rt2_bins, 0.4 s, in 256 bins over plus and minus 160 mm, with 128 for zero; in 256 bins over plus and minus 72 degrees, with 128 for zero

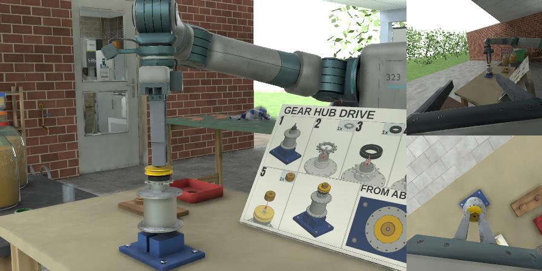R 717 -350 186, 0 1 -100, -85 -52 0, 24. L 652 357 302, 35 -93 -10, -93 -35 4, 128. Base. Camera 1398 175 333, -84 -53 -12, -53 85 -1

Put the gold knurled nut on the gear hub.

0 128 128 127 129 128 49 255 128 128 128 128 128 128 0 128 128 128
